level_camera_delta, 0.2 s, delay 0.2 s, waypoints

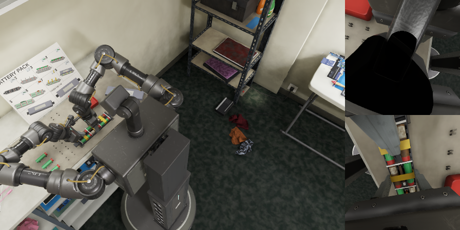R -461 1280 750, 1 100 0, -78 0 63, 60. L -506 1265 695, 34 84 42, 77 0 -64, 0. Base. Camera 2172, 0 84 54, 100 0 0

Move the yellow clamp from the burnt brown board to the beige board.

R501479500500500501491 L500507500499500500501 B501500501
